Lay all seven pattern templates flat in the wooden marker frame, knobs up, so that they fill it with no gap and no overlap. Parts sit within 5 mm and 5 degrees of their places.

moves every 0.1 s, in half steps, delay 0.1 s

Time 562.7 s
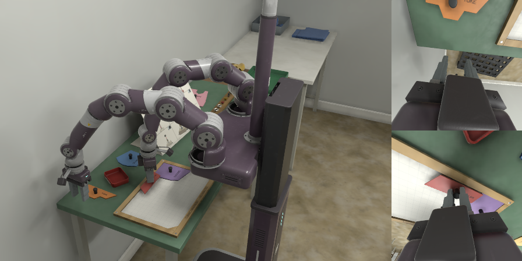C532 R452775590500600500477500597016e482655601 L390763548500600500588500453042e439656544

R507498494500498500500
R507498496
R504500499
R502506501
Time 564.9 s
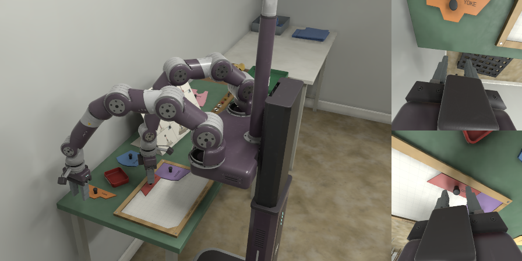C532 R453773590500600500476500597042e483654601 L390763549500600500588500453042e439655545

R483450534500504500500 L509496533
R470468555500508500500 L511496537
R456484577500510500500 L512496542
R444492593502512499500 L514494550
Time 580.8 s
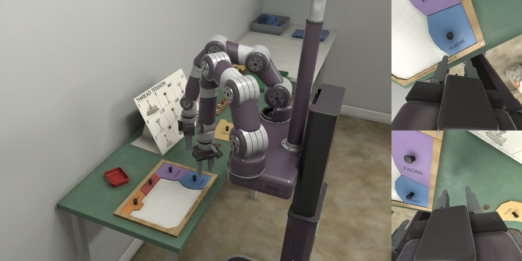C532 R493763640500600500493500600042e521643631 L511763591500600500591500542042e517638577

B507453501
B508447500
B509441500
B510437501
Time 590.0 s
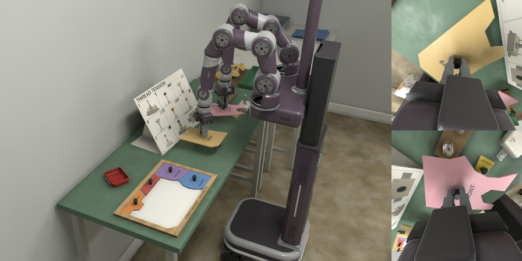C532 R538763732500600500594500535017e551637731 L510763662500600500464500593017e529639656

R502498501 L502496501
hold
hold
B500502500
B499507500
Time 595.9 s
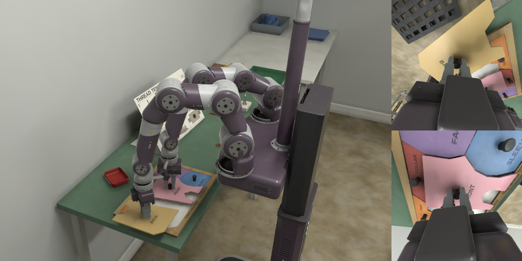C532 R474775578500600500600500498017e503655589 L455764525500600500463500593017e481641526

R502500499
R502502501
R502506501
R502506501
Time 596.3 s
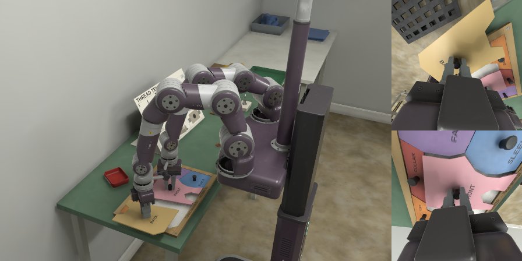C532 R474776578500600500600500498017e503655588 L455764525500600500463500593017e481641526

R502506501
R503506503
R506504505
R506500505
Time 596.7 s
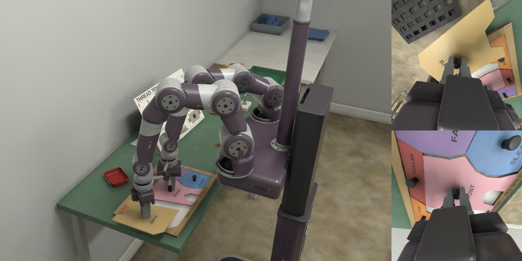C532 R474778578500600500600500498017e502657588 L455764525500600500463500593017e481641526

hold
R503498503500500500500
R502498501500500500525
hold
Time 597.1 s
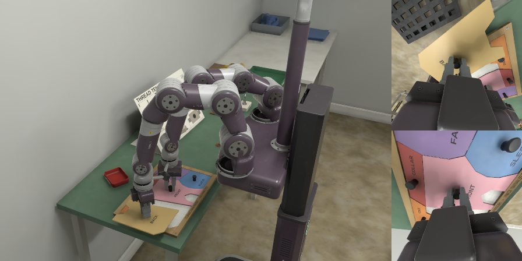C532 R475778579500600500600500498017e502657589 L455764525500600500463500593017e481641526

R502496501
hold
hold
hold
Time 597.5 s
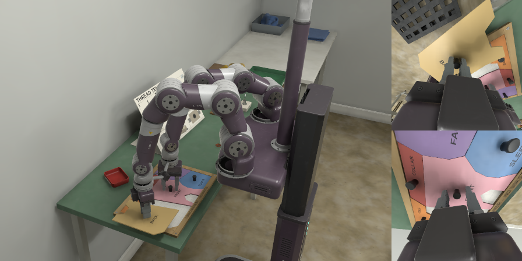C532 R475778579500600500600500498042e502657589 L455764525500600500463500593017e481641526

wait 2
R502480501 L504498505
R504460505 L507498508
R511446516500494500500 L510496512
R520442532500488500500 L511494516501502502500
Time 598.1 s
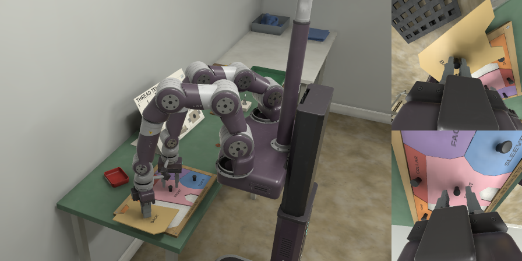C532 R475772580500600500600500498042e504653589 L456764526500600500463500593017e481641527

R534454559500480500500 L513494515
R547470584500470500500 L513496515
R559484604500464500500 L511496516
R562490615502460499500 L510496514
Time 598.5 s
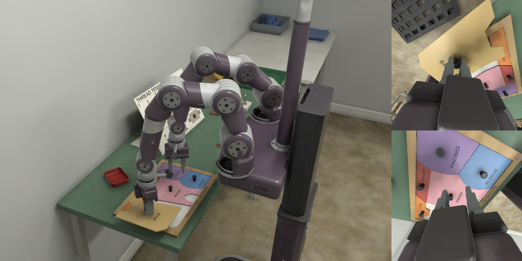C532 R482764593499600499599501516042e507643598 L458764529500600500464499593017e482641529

R562494620501458498500 L510498514
R560494620501458498500 L511498516
R562496620502458499500 L511498516
R561496618502458499500 L510496514
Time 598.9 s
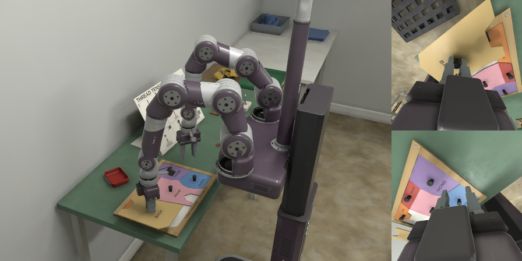C532 R494763619500600499590501545042e509638616 L459764532500600500464500593017e483640531

R562498621502456499500 L510496514
R563498623500458500500 L508496514
R565496623499458498500 L508496514
R560494622499458498500e562498599 L508496514
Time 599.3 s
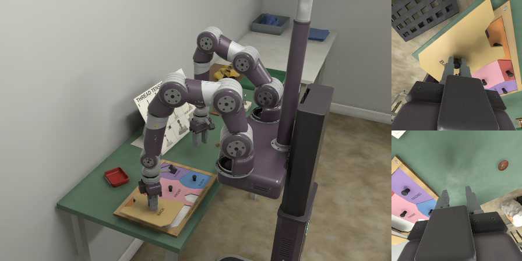C532 R507763644499600500572501570042e514636638 L461763535500600500464500593017e484640533

R558494623502458499500 L510496512
R558492623500458500500 L510496512
R558492623500458500500 L510498512
R555494624500458500500 L508498514
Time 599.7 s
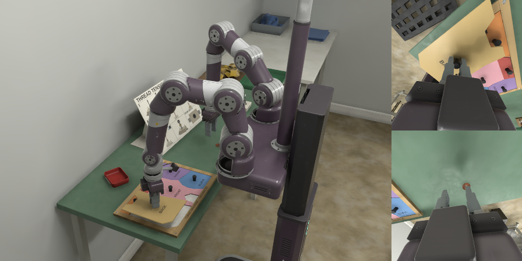C532 R520763669500600500547500588042e526637659 L463763538500600500464500593017e485640535

R556500623502458499500 L510498512
R560504620502458499500 L509498510
R562502621502458499500 L509500510
R564502619502458499500 L507500510
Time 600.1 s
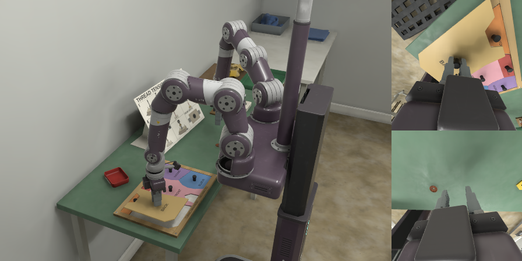C532 R531763695499600499517501598042e541639673 L464763541500600500464500593017e485639537

R563500617504458499500 L507500510
R563500617504456499500 L508500512
R564504619504458499500 L510502512
R562510615502460499500 L510504512
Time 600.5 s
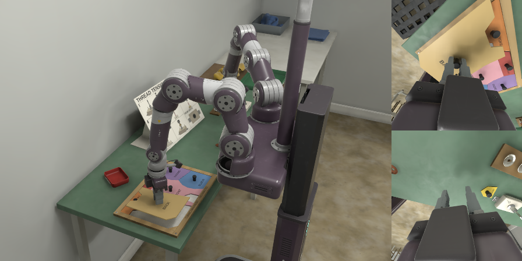C532 R544763720499600499486501599042e553646683 L466764544500600500464500593017e486640539

R555514603502462499500 L509510510
R546518587504468499500 L506516507
R532526561504478499500 L505528503
R520534534504488499500 L504534501
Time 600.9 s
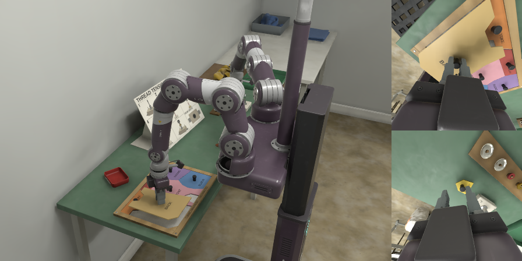C532 R554767741499600499462501593042e561660690 L467767546500600500464500593017e485642541

R510534514502494499500 L502532499
R506526505502498499500 L499524498
R502514499 L501514498500500500500
L501506498
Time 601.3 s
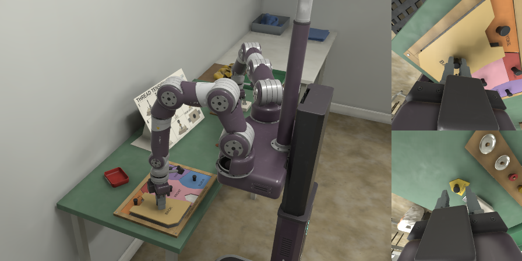C532 R556773744500600499459500591042e563669693 L467774547500600500464500593017e482648542

L499504498
hold
L501502498
L501502498
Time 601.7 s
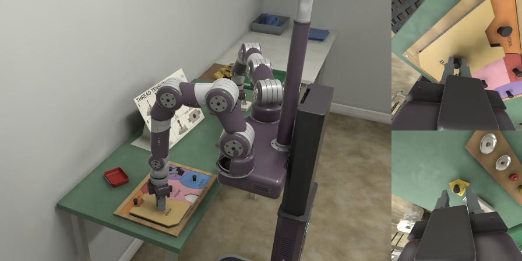C532 R556774744500600500459500591042e562670693 L467775547500600500464500593017e481649542

hold
hold
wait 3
R500496494 L498498494
hold
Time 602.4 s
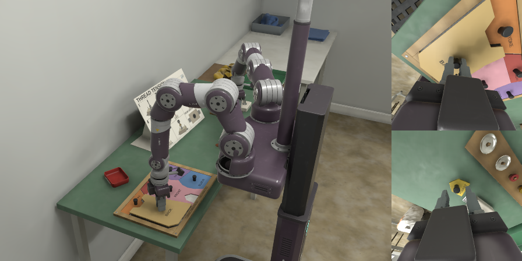C532 R556774744500600500459500591042e562670693 L467775547500600500464500593017e481649543

hold
R499496498
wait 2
L501500498
L501504498
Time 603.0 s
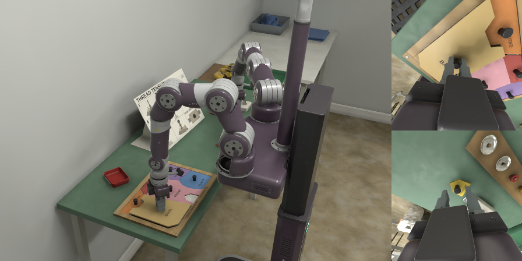C532 R555774744500600500459500591042e562669693 L467775546500600500464500593017e481649542

L501506498
L501506498
R502506499 L501506498
R502516501 L501506498
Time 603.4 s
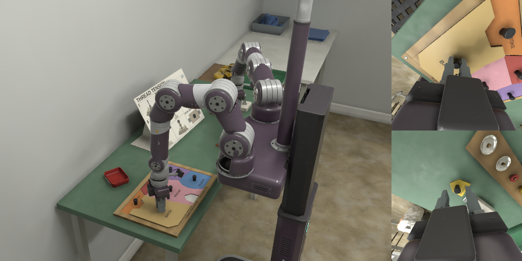C532 R555774744500600500459500591042e562669693 L467776546500600500464500593017e480651542

R502522501 L502506499
R502520501 L500504500
R501514498 L499502498
R499506498502500499460 L501500496500500500525
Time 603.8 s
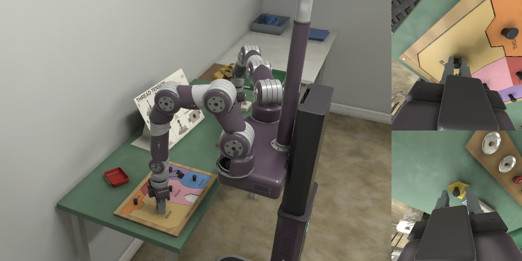C532 R556778744500600500459500591042e562674693 L467778546500600500464500593017e479652543

R501504498500500500460
R501502498500500500466 L501500498
hold
hold
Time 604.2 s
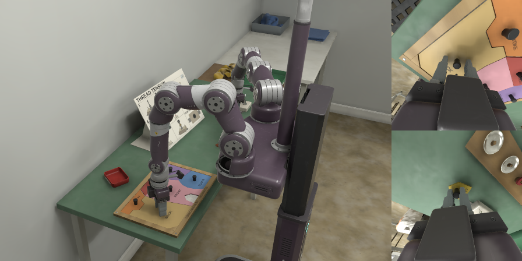C532 R556779744500600500459500591016e562675693 L467778546500600500464500593042e479652543

R501490498
R501476498
R501452498
R503430497
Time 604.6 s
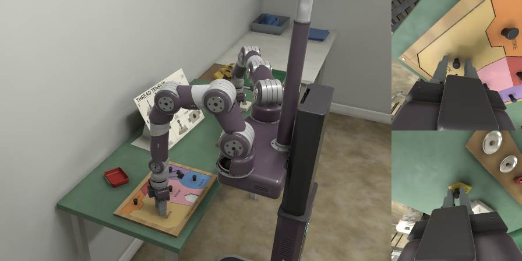C532 R556778744500600500459500591016e562673693 L467778546500600500464500593042e479652543

R503430495
R501446498
R499466498
hold
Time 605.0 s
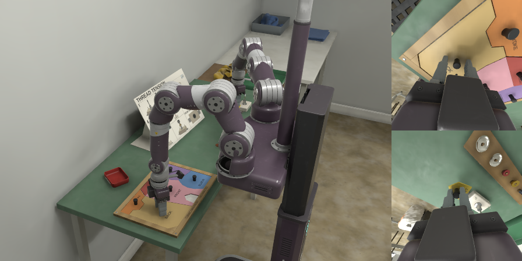C532 R556765744500600500459500591016e563663691 L467778546500600500464500593042e479652543

hold
hold
R494496479500506500500 L501488498
R485496456500512500500 L501476498
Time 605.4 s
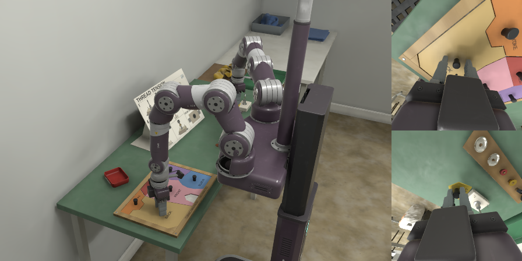C532 R556763744500600500459500591016e563662691 L467778546500600500464500593042e479652543

R471496429500520500500 L501460498
R458498406500526500500 L501450496
R450498385500532500500 L500452492
R449498373498536501500 L501458487
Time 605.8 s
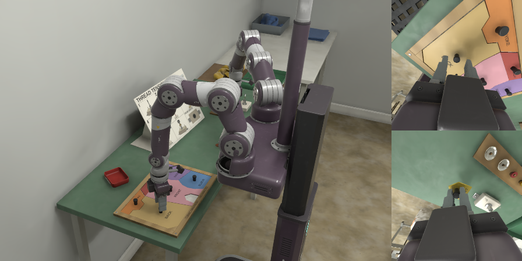C532 R550763731500600501472499596016e558652687 L467771546500600500464500593042e483645542

R448494371498536501500 L501470481
R449492373498536501500 L502482477
R452494377498536501500 L500490473
R452496377498536501500 L501494468
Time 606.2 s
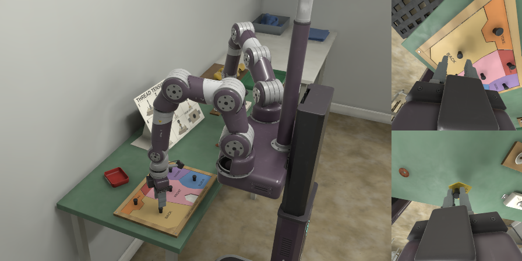C532 R539763704500600501498499600016e549641678 L467764543500600500464500593042e486640539

R451498375498536501500 L501496466
R451500373499536502500 L501496466
R451500375499536502500 L501496468
R452500377498536501500 L501496468
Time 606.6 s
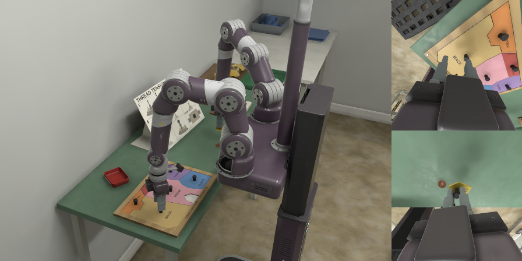C532 R529763678500600501524499597016e537637666 L467763537500600500464500593042e486639534

R450498377498536499500 L501498468
R445494376498536501500e438494399 L503500468
R447494374497536503500 L503500466
R449496375497536503500 L501500468e502502479
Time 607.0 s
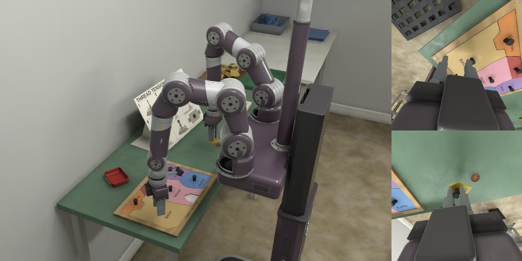C532 R520763651501600501549499587016e522636649 L467763530500600500464500593042e486638529

R457500373498536501500 L502500470e505502480
R460498376498536501500 L502500470e503500480
R462498376499536502500 L501500468e500502479
R464500375499536502500 L501500468
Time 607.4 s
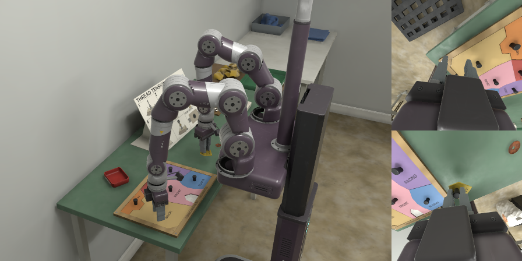C532 R510762624501600501571499571016e513635623 L467763523500600500464500593042e486639525

R464500369496536501500 L503498468
R461498366496536501500e513506394 L503498468
R457496367496536501500e520510403 L503500468
R457500373500536500500e521516413 L503500468
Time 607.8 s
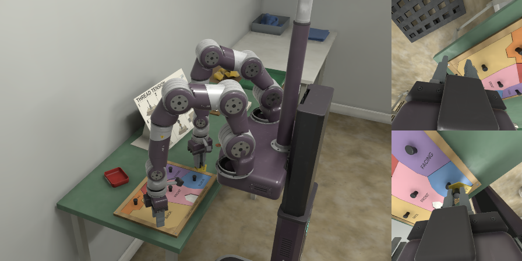C532 R504764597500600500587500550016e512637599 L468763516500600500464500593042e486639520

R465508387500532500500 L506500469498498501500
R475518405498526501500 L503498468
R482528437496518501500 L503500468
R488536464496510501500 L505500467500500500500
